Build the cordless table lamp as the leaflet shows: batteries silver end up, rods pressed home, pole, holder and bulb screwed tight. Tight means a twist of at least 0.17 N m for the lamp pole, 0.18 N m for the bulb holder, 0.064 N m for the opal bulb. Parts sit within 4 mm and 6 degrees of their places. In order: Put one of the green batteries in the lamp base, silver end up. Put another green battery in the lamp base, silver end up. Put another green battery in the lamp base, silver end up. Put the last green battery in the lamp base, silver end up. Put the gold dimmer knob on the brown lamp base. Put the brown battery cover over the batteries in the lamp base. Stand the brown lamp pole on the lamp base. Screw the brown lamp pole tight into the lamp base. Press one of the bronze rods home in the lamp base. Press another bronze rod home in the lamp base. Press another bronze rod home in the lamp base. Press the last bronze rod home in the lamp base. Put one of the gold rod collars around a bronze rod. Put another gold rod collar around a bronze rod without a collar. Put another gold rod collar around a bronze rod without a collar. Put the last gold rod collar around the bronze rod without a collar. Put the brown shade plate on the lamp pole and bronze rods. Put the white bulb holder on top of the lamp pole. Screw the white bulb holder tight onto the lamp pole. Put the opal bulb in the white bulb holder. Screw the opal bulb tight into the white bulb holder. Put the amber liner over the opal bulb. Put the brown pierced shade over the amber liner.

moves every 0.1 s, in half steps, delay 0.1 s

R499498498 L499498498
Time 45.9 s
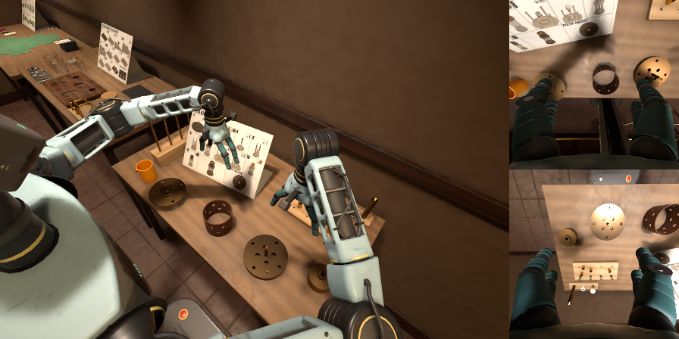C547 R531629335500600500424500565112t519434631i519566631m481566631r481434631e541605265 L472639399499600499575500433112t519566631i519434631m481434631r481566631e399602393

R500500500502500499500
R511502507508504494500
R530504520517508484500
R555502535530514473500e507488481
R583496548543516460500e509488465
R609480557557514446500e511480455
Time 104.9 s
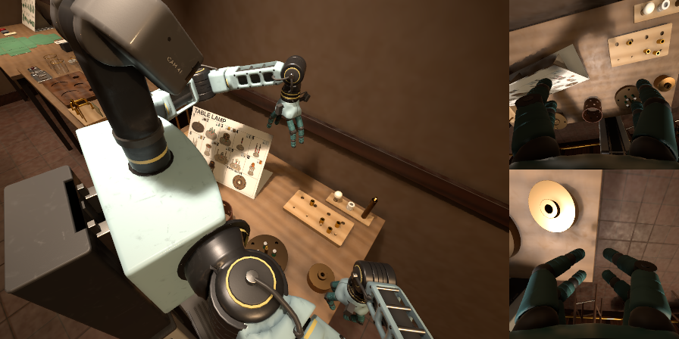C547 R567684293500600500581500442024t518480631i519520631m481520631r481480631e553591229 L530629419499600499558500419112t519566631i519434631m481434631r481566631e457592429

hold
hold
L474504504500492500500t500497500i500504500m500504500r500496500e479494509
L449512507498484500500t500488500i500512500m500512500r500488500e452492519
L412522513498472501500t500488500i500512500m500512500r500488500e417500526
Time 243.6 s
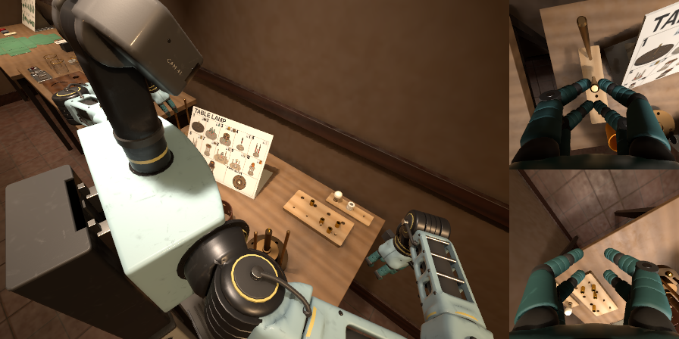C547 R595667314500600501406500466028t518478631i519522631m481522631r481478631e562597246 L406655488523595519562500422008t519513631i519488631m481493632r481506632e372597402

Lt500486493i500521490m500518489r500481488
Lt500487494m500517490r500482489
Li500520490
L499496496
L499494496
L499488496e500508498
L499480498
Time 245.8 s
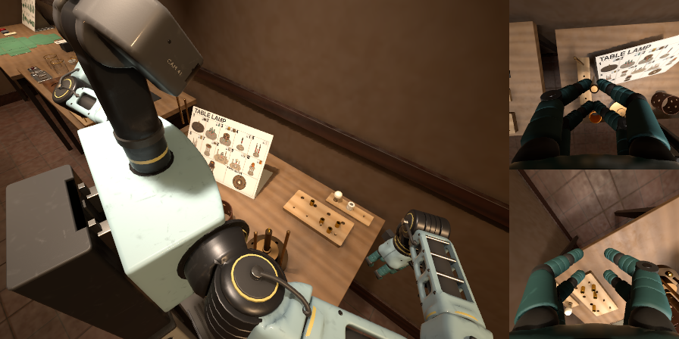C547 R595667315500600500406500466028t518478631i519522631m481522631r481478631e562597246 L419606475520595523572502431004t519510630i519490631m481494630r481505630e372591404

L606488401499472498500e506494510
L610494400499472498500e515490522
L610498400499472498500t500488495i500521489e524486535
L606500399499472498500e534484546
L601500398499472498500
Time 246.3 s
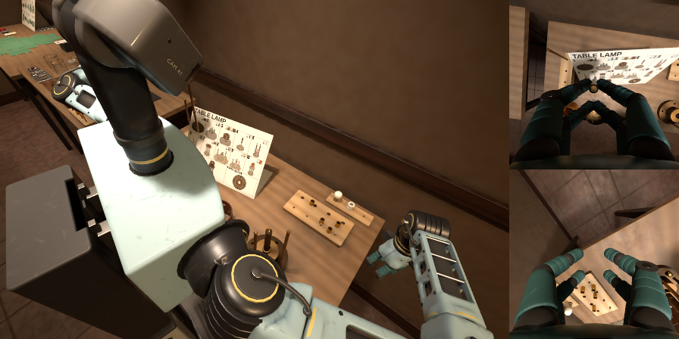C547 R595667315500600501406500466028t518478631i519522631m481522631r481478631e562597246 L441604454515595527585502448004t519510631i519490631m481494630r481505630e375588409

L599498397499472498500
L599498395497472497500
L598498393496472499500
L595500388496472499500
L588500384498472500500
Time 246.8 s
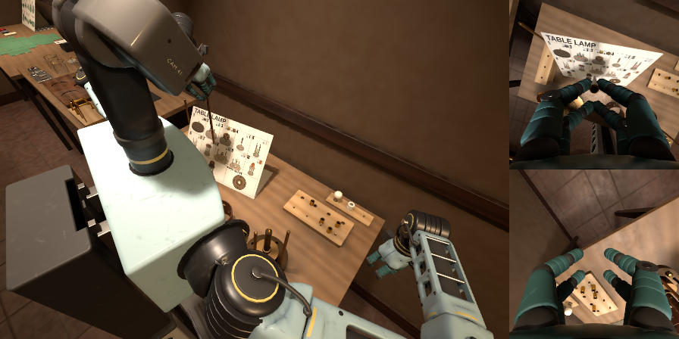C547 R595667314500600500406500466028t518478631i519522631m481522631r481478631e562597246 L462604432509595529594501467004t519510631i519490631m481494630r481505630e392582425

L581500378499472498500e642458565
L573500376499472498500e655450548
L568502373498470500500e660436529
L564500370498470500500e657418507
L562498369498472500500e646398480
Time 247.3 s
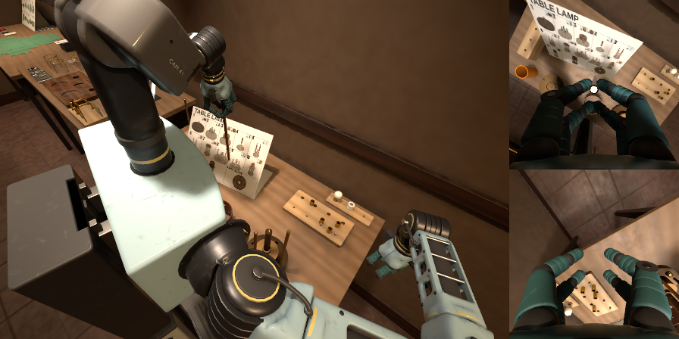C547 R595667314500600500406500466028t518478631i519522631m481522631r481478631e562597246 L478604406503595530599500487004t519510631i519490631m481494630r481505630e425571434

L560498369500472500500e633382456
L559502368498470500500e623382430
L556504370498470500500e622400418
L558506370499470498500e622426411
L557512376499472498500e618452410
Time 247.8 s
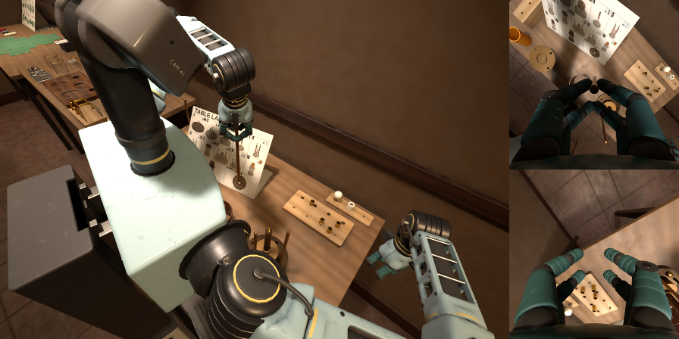C547 R595667314500600501406500466028t518478631i519522631m481522631r481478631e562597246 L490604380497595531600501507004t519510631i519490631m481494630r481505630e448551424

L555524382499474498500e610474410
L548540395498476500500e598492416
L540558407497480497500e585506425
L531578425497482497500
L523592444499488498500
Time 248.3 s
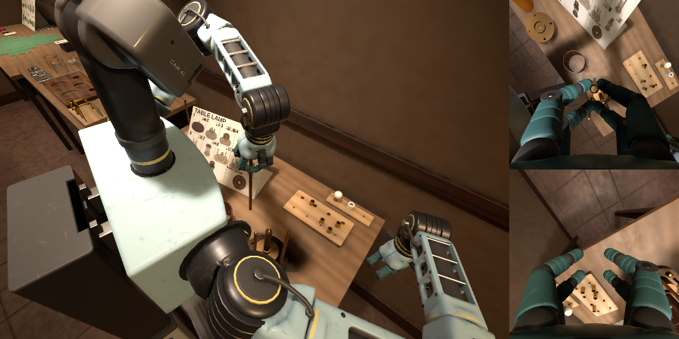C547 R595667314500600501406500466028t518478631i519522631m481522631r481478631e562597246 L502612354491595530596501526004t519510631i519490631m481494630r481505630e474546401

L514604462499490498500
L508610477e551552478
L503608486
L500602494
L499586498
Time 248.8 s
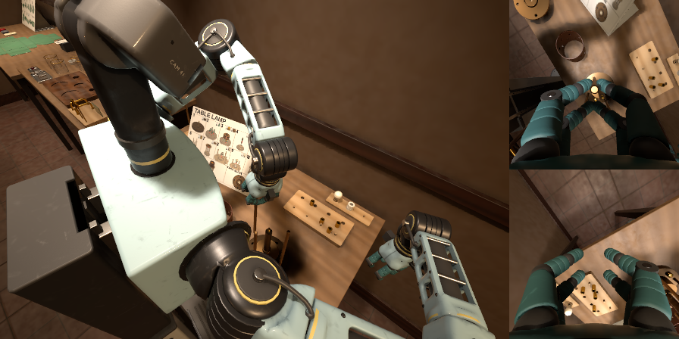C547 R595667314500600501406500466028t518478631i519522631m481522631r481478631e562597246 L505632347490595529595501532004t519510631i519490631m481494630r481505630e483553396

L496570499
L496550499
L496534501
L496520501
L496510501
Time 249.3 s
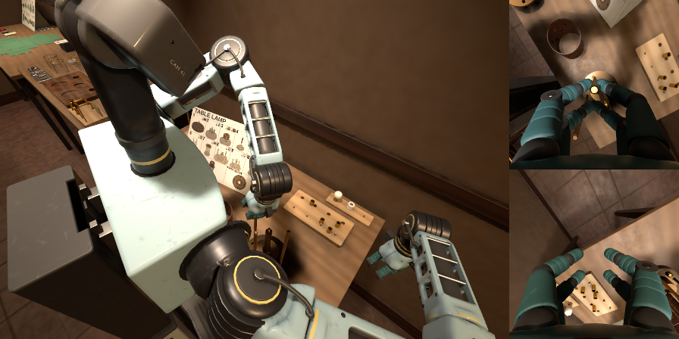C547 R595667314500600501406500466028t518478631i519522631m481522631r481478631e562597246 L505647346490595529595500532004t519510631i519490631m481494630r481505630e488560394

L496504501
hold
hold
hold
hold
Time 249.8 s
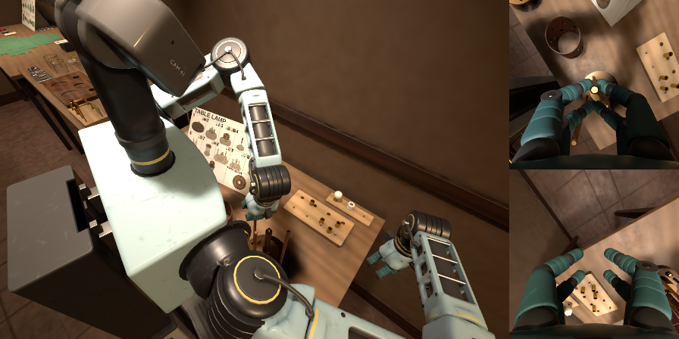C547 R595667314500600501406500466028t518478631i519522631m481522631r481478631e562597246 L504648346490595529595500532004t519510631i519490631m481494630r481505630e488560394

hold
L495500503
hold
hold
L496498501
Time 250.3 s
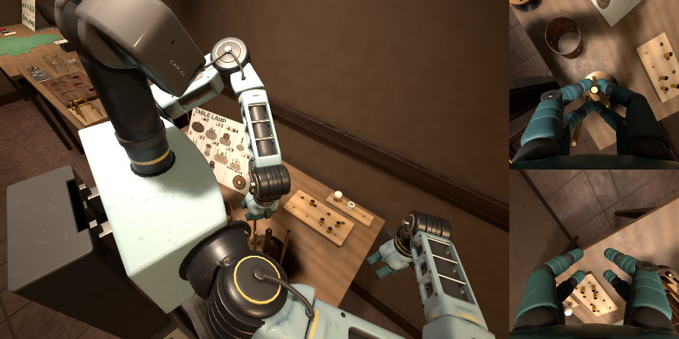C547 R595667314500600501406500466028t518478631i519522631m481522631r481478631e562597246 L504648347490595529595500532004t519510631i519490631m481494630r481505630e488560394

hold
hold
Lt500489496i500522488
hold
hold
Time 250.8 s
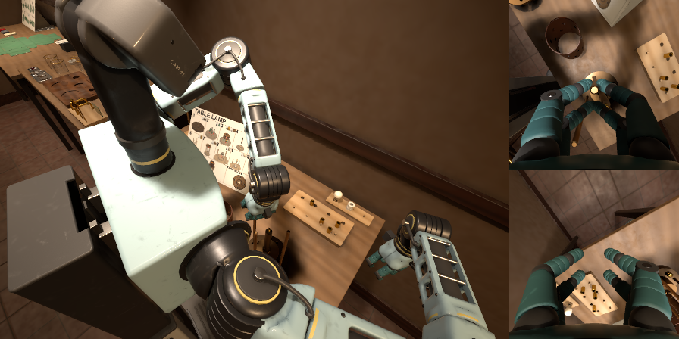C547 R595667314499600501406500466028t518478631i519522631m481522631r481478631e562597246 L504648347490595529595500532004t519511631i519491631m481494630r481505630e488560394

L496500499
L496502499
L494504500
L494506500
L492506500
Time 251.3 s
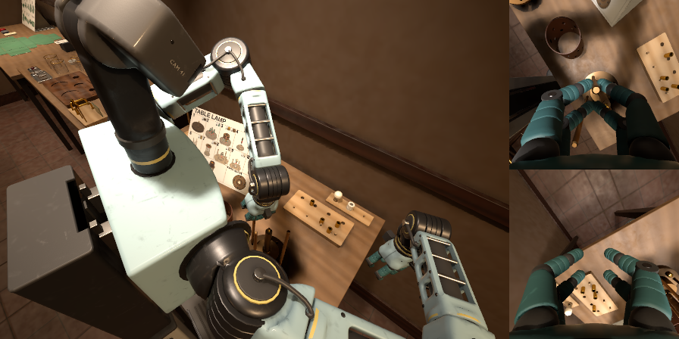C547 R595667314500600501406500466028t518478631i519522631m481522631r481478631e562597246 L504649347490595529595500532004t519511631i519491631m481494630r481505630e488561394

L492506498
L494508499
L496510499
L496510499
L496512499t500487494i500520489
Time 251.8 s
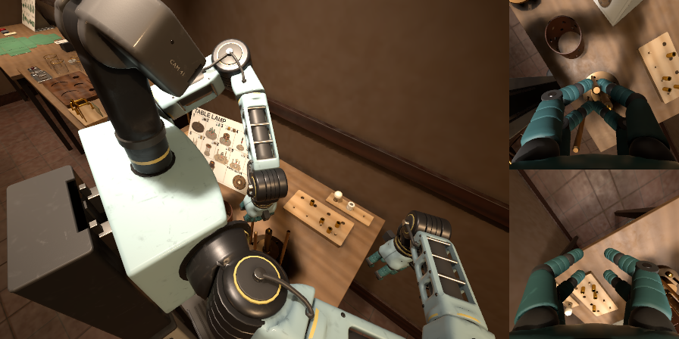C547 R595667314500600501406500466028t518478631i519522631m481522631r481478631e562597246 L503651347490595529595500532003t519511631i519492630m481494630r481505630e488561394

L496498501
hold
hold
hold
hold
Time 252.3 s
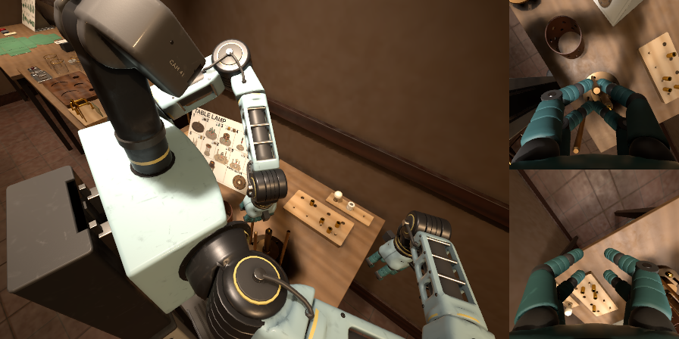C547 R595667314499600501406500466028t518478631i519522631m481522631r481478631e562597246 L503651347490595529595500532003t519511631i519492630m481494630r481505630e488561394

hold
L496494499
L496492499
L496492499
hold
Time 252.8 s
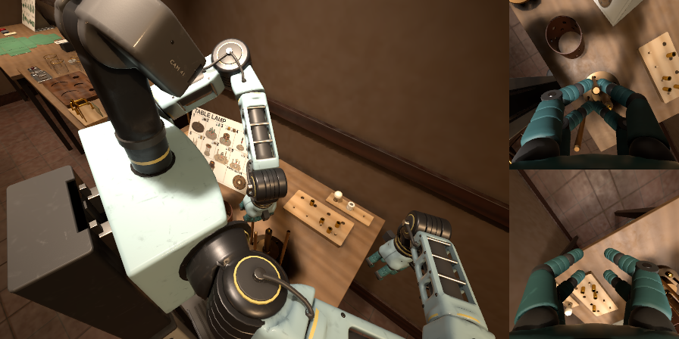C547 R595667314499600501406500466028t518478631i519522631m481522631r481478631e562597246 L503650346490595529595500532003t519511631i519492630m481494630r481505630e488561394

hold
hold
hold
hold
hold
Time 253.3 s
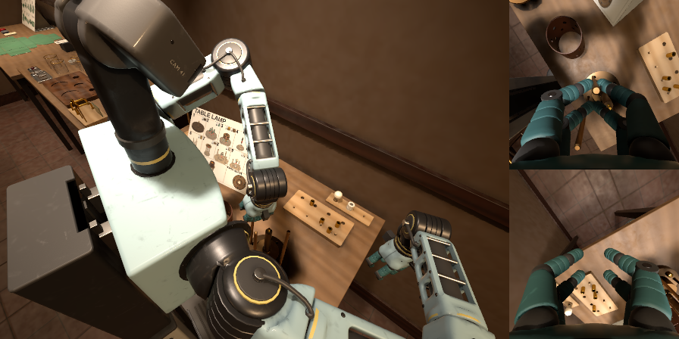C547 R595667314500600501406500466028t518478631i519522631m481522631r481478631e562597246 L503650346490595529595500532003t519511631i519492630m481494630r481505630e488561394

hold
hold
hold
hold
hold
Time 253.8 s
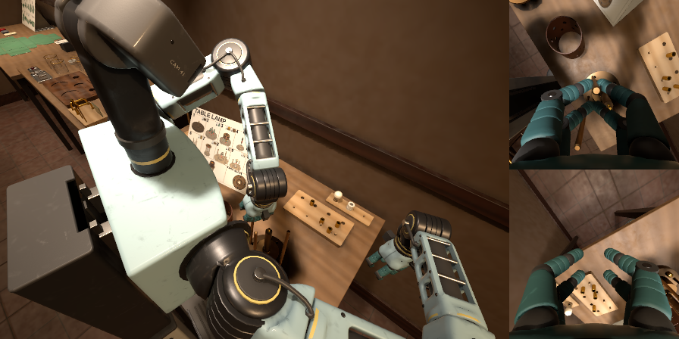C547 R595667314500600501406500466028t518478631i519522631m481522631r481478631e562597246 L503650346490595529595500532003t519511631i519492630m481494630r481505630e488561394

hold
hold
hold
hold
hold
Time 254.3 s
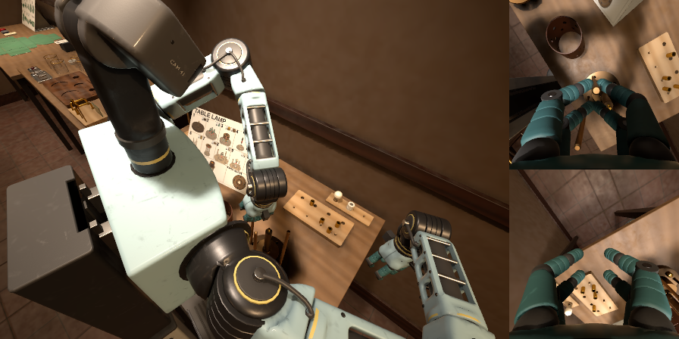C547 R595667314500600501406500466028t518478631i519522631m481522631r481478631e562597246 L503650346490595529595500532003t519511631i519492630m481494630r481505630e488561394

L498498501
L501498502
L503500503
L504500501
L504500501
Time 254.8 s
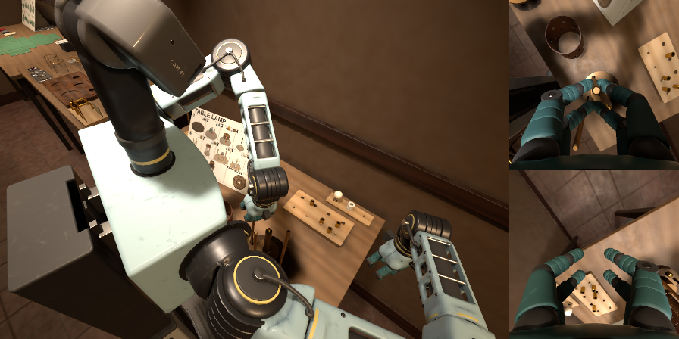C547 R595667314500600501406500466028t518478631i519522631m481522631r481478631e562597246 L504650347490595529595500532003t519511631i519492630m481494630r481505630e488561394

L504500501
L502502500
L500506500
L498510500
L498512501
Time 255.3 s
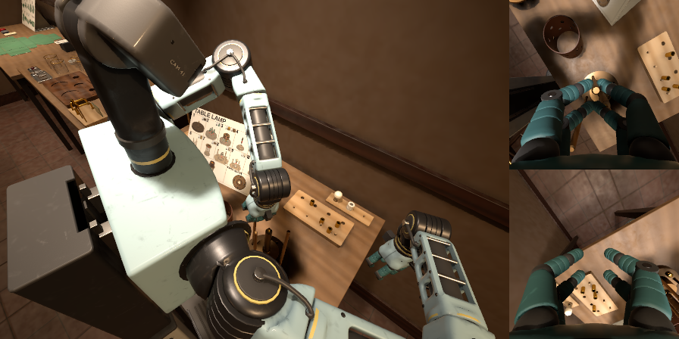C547 R595667314500600501406500466028t518478631i519522631m481522631r481478631e562597246 L505651347490595529595500532003t519511631i519492630m481494630r481505630e489562393

L494512500
L492512500500500498500
L490512499
L492510500501500496500
L492510498
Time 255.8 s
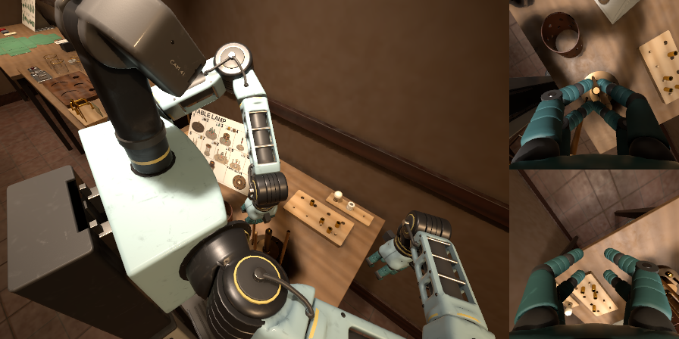C547 R595667314500600501406500466028t518478631i519522631m481522631r481478631e562597246 L504654347491595529595499532003t519511631i519492630m481494630r481505630e489563393

L492510498
L492508498
L498498500
hold
hold
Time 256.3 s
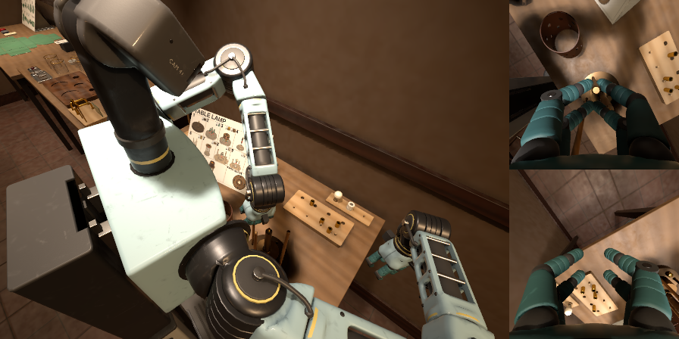C547 R595667314500600501406500466028t518478631i519522631m481522631r481478631e562597246 L503655347492595529595498532003t519511631i519491630m481494630r481505630e490563392

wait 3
Lt500490496i500516492m500514493r500486492
Lt500496499i500506498m500505498r500494498
Lt500501500i500499500m500499500r500501500
L500500500t500503500i500497500m500497500r500503500
Lt500505500i500496500m500495500r500505500
L498500500t500509500i500492500m500490500r500511500
Lt500505500i500491500r500511500
Li500495500m500493500
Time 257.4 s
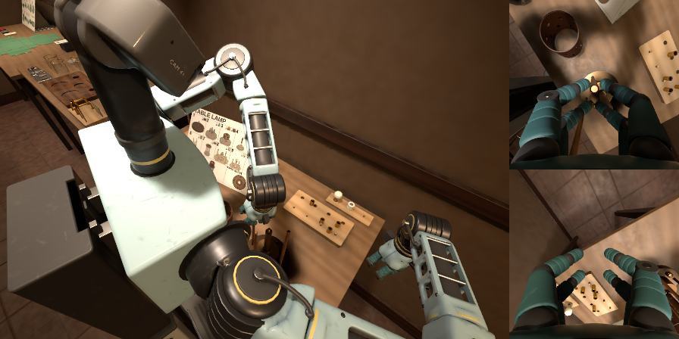C547 R595667314499600501406500466028t518478631i519522631m481522631r481478631e562597246 L504655347492595529595498532015t519517631i519486631m481488631r481511631e489563393

L496496501
L498480501
L498456501
L498428501
L495408505
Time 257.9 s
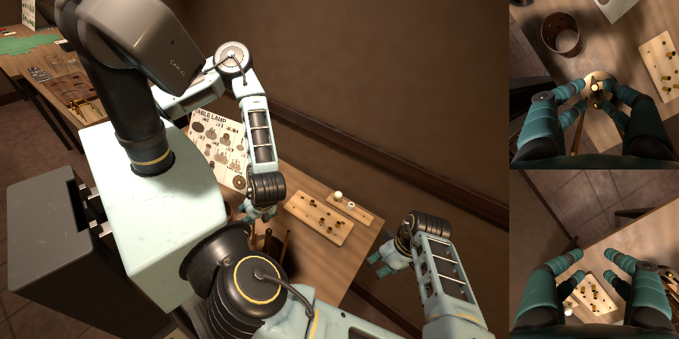C547 R595667314499600501406500466028t518478631i519522631m481522631r481478631e562597246 L504650347492595529595498532023t519519631i519480631m481481631r481519631e488560394

L487408526500502502500
L478418554500506502500
L467448589500510502500
L459478611500512500500
L452500624502514500500
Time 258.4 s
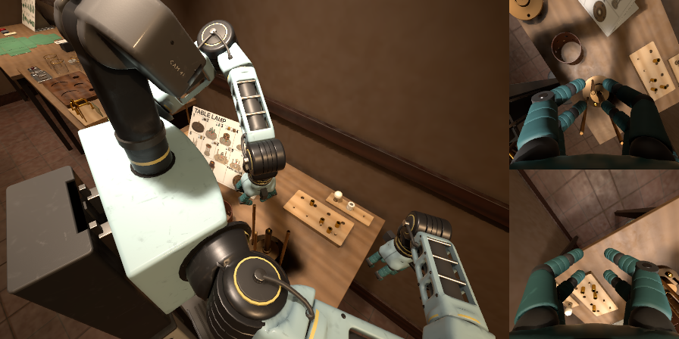C547 R595667314499600501406500466028t518478631i519522631m481522631r481478631e562597246 L501635354493596528596498529023t519519631i519480631m481481631r481519631e478553403

L451506628502516500500
L450506630501516502500
L450506630501516502500
L448506629501514502500e361526566
L446508629504514501500e355534552
